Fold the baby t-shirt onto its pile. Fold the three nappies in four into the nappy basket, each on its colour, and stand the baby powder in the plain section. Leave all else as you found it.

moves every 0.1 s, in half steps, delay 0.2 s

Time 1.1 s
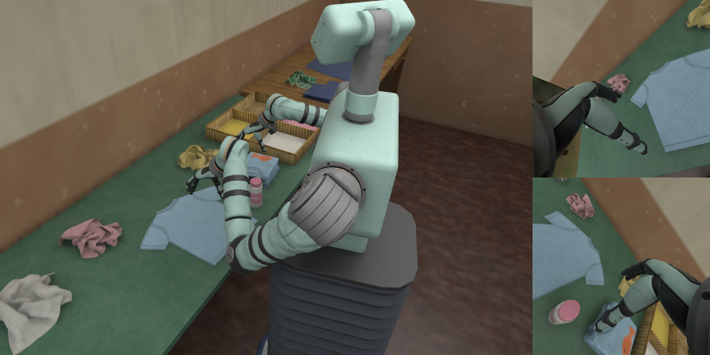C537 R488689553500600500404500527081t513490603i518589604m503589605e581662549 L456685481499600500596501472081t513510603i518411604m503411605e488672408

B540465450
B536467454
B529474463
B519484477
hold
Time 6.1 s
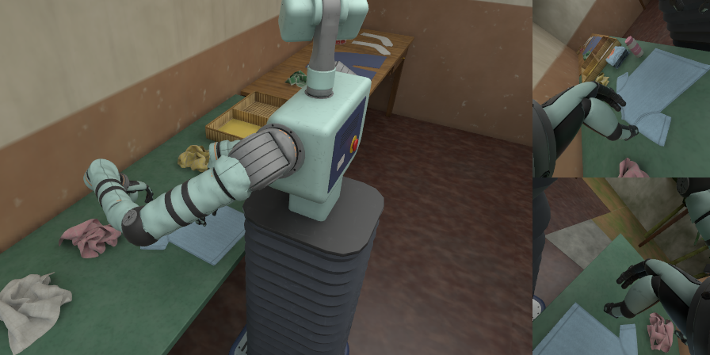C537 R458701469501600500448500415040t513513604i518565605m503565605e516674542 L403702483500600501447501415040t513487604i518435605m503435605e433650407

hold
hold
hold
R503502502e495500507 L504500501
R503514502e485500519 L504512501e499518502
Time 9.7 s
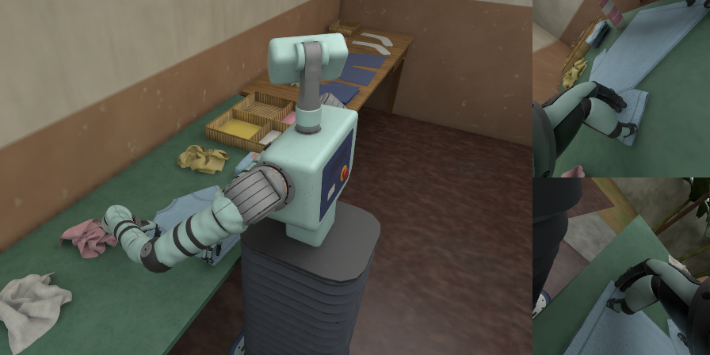C537 R459748471501600500448500415024t513521604i518557606m504558606e510695551 L403748487500600501447501415032t513483605i518439605m503438605e435685417

R503502499 L502502501
R503502499 L503502499
R503504499 L503502499
R502504501 L503504499
R502504501 Lt500500499
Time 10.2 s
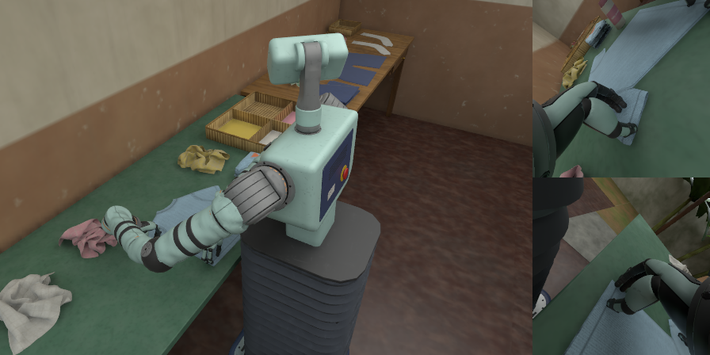C537 R459749471501600500448500415024t513521605i518557606m504558606e510695551 L403749487500600501447501415032t513483605i518439605m503438605e435685417

hold
Rm500500499
Ri500501499
Li500499500
Rt500499500 Lt500498500i500501500m500501500
Ri500501500 Lt500493500i500504500m500502500
Lt501489498i500506499m500503499
Rt500500501i500502500m500501500 Li500506499m500504499
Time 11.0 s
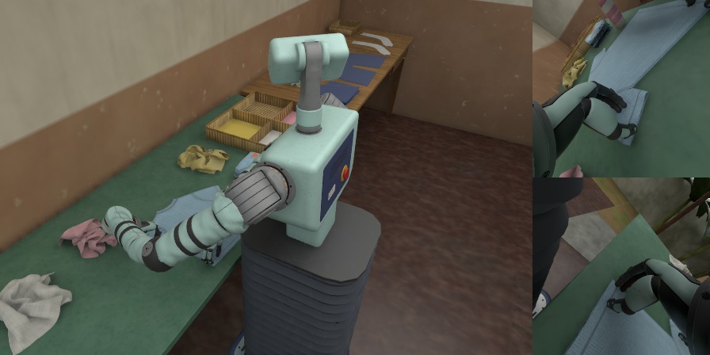C537 R459749471501600500447500415024t513521604i518558605m504558605e510695551 L403749487500600501447501415032t513483604i518439605m503438605e435685417

Rt500505499i500499500m500499500 Lt501494499
Rt501509498i500496499m500498499 Lt500500501i500501500m500502500
R503502499t501511497i500494499m500497499 Lt499503502i500499501m500500501
Rt501508498m500498500 Lm500500501
Rt500503499i500498500 Lt499503501
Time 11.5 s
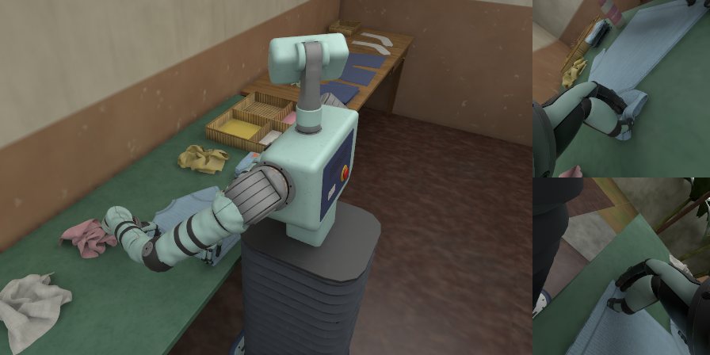C537 R459749471501600500447501415021t513524604i518558605m504557604e510695551 L403749487500600501447501415017t514474603i518445604m504443604e435685417

Rt500499501i500501501 Li500500501m500501501
R502500501t500497502
Lm500502500
Rt500502500i500498500m500498500 Lt500497499i500503499m500503499
Rt500504499i500497499m500497500 Lt501493498i500506498m500504499
Rt500504499i500496499m500497500
R502502501t500504499m500497500
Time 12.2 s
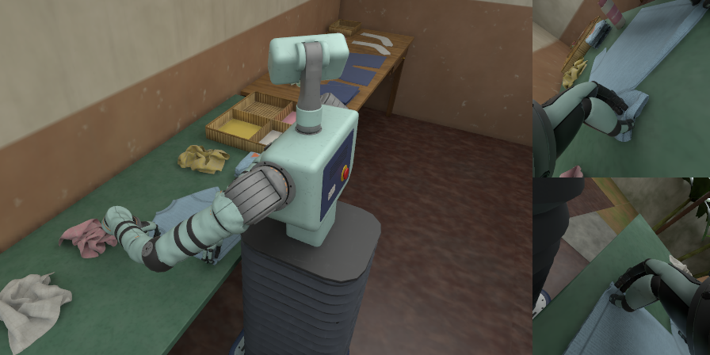C537 R459749471501600500448500415012t513530603i518554604m504555604e510695551 L403749487500600501447501415018t513475604i518445605m504444605e435685417

Lt500497500m500501500
R503502499i500498500 Lm500501500
Rt500502499m500499500
L503502499t500498500i500502500m500501500
Rt500502500i500499500m500499500 Lm500501500
hold
Lt500498500i500502500m500502501
Rt500502499i500499500m500499500
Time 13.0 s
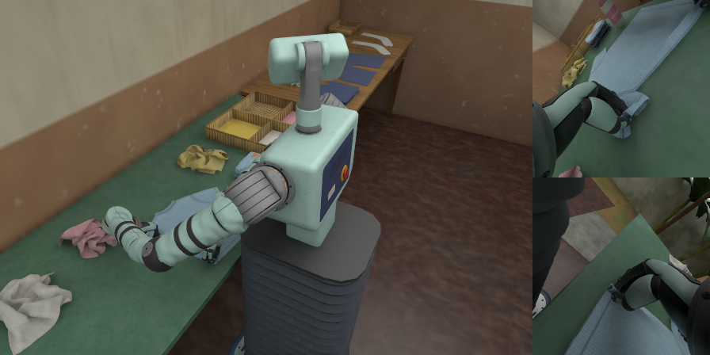C537 R459749471500600500448500415003t513534602i518549604m504550604e510695551 L403749487500600501447501415004t514467602i518452604m504449604e435685417

Ri500498500 Li500502500
Rt500502499 L501502498t500498500i500503500m500502500
Lt500497499
Lm500502500
Lt500496499i500503499m500502500
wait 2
Li499504499m500502500
hold
Rt501509497i500494498m500497499 L503500499t501489496i499508497m500504499
R503498502t502518492i499488495m500494498 L503496499t502480490i499515493m500507496
R503494502t503520490i499487494m500493497 L504490501t503477488i499516492m500508496
R503492502497500501500t503521490i499486494m500493498 L505484503t503477488i500517492
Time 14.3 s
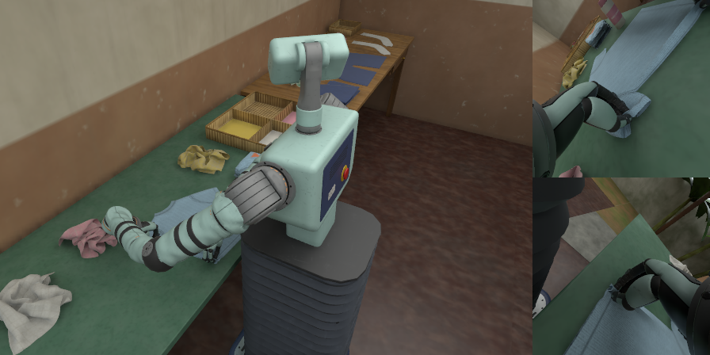C537 R459749471500600500447500415001t513535602i518548604m504550604e510695551 L403749487500600501447501415000t513466603i517453604m504453604e435685417

R503488502496500502500t503521489m501493497 L505480503
R505486503 L505476503t502477488
R505488503496500502500t503521489i499484493m501492497 L505476503i499518492m501505498
R503488502 L507478505t503477488
R503488502 L507482505
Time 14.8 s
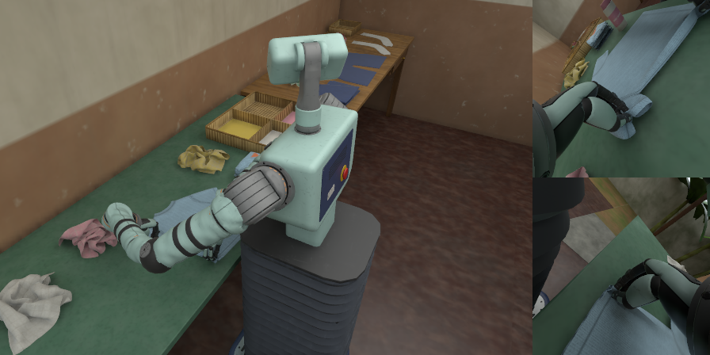C537 R459748471500600498448498415000t513536602i517548604m504549604e511695553 L403745488500600501447500415000t513465603i517453604m503456603e434684416

R503490502499500502500t504522488m500492496 L503486502m501506497
Ri503484493 L503490502t503476487i500518491
hold
L503496499
hold
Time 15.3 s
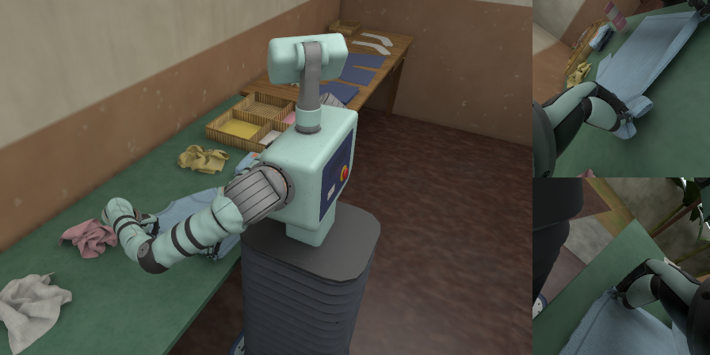C537 R459746472498600496448496415000t512536602i514548604m503548604e512695554 L404742489500600501447501415000t513465603i517454605m504457603e433683415

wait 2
R503494502497500501500 L504488508497500501500
R507492505496500502500 L507480515496500502500
R507490507495500504500 L513472521495500504500
R507488507494498505500 L518466527492500504500
R507490507494498505500 L520468531491500506500
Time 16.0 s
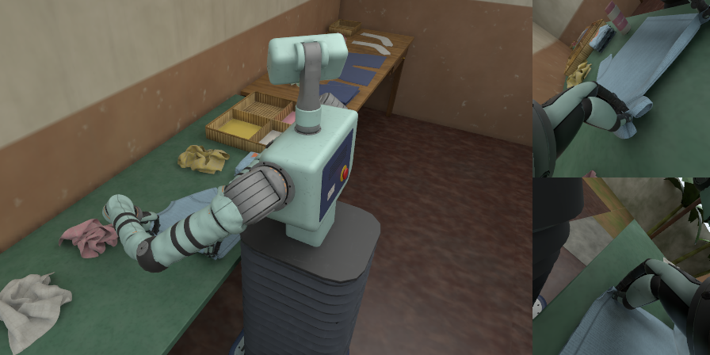C537 R460745472498600495448495415000t512536602i514548604m503548604e513695555 L404740490499600499447499415000t514465603i517454605m504457603e433682415

R510492507492500504500 L522474532491500506500
R509492508492500504500 L522478532491500506500
R506492509495500504500 L523480533491500506500
R509494508495500504500 L527482535492500504500
R509496508495500504500 L528486536491500506500
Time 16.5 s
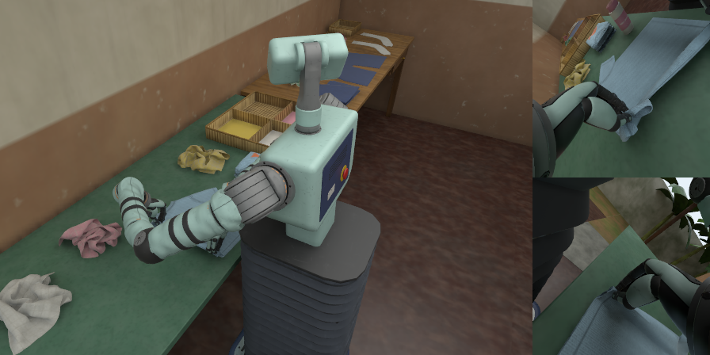C537 R461743474494599488449487415000t512536602i514548604m503548604e517695559 L409733498494599491447489416000t514465603i517454605m504457603e430679420

R508496510495500504500 L526488537491500506500
R508496510493500503500 L524494536491500506500
R510498510493500503500 L525502534491500506500
R510500510495500504500 L527506535491500506500
R507502512495500504500 L527512535491500506500
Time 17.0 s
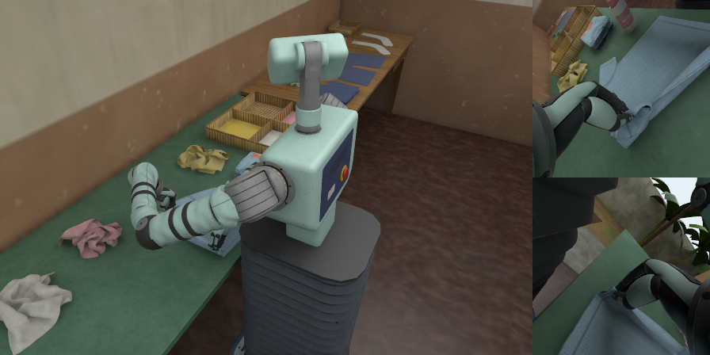C537 R462742477490598483449481416000t512536602i514548604m503548604e521695562 L415730508489598482448479417000t514465603i517454605m504457603e429676429

R507504512496500502500 L527516535491500506500
R509504511496500502500 L523518533491500506500
R509504511495500504500t504522489 L521518529494500505500
R509506508495500504500 L521524526494500505500
R509506508495500504500 L519528525494500505500
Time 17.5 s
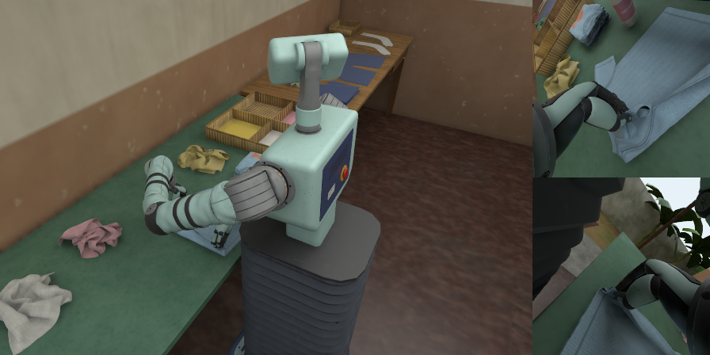C537 R464743480488597479450475417000t512536602i514548604m503548604e525694566 L421735517484595473450469419000t514465603i517454605m504457603e433676442

R509506508495500504500 L517528524494500505500
R507508507495500504500i503483493 L516528523494500505500
R505506506496500502500t504522488 L513526516495500504500
R505502503496500502500 L509518508498500503500
Rm501491496 L506508502
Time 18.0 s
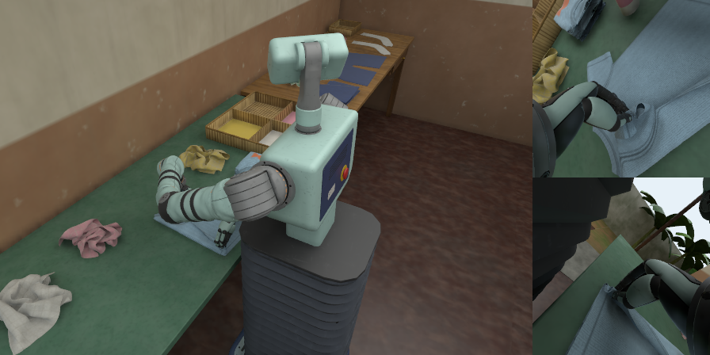C537 R466746482484595474451470419000t512536602i514548604m503548604e528694568 L426743524480592467451462422000t514465603i517454605m504457603e439677453

hold
R501498498
R501498498m500491496
Rt504523488i503483492 L501496498
hold
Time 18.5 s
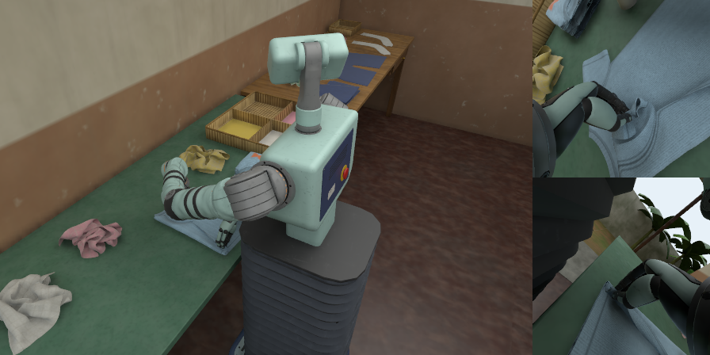C537 R467746483483595472451468419000t512536602i514548605m504548604e529693569 L427746526479592466452460422000t514465603i517454605m504457603e441677456

R502498497
R502498494 L499496497
hold
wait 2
Rt504520490i503484493m500493497 Lt502479490i499516493m500504498
Rt502506497i503493497m500500499 Lt500493496i500504497m499496500
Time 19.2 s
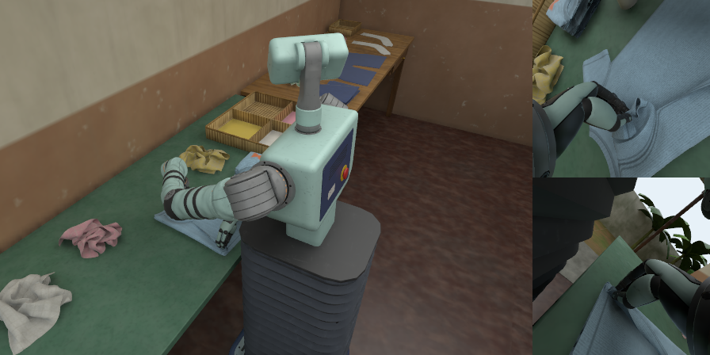C537 R467746482483595472451468419000t512536603i514548604m503547605e529694569 L427746526479592466452460422000t514465603i517454605m504457603e441677456

Rt501490501i502506500m500508500 Lt499509501i499491500m499487502
Rt499484502i501511501m500512501 Lt498516502i497486501m499485502
Rt499482502i501512501m500512501 Lt499519502i498485501m500486501
Rt499488501i501508501m500506501 Lt499512501i499492500m500493500
Rt500496500i501502500 Lt500504500i500497500m500498500
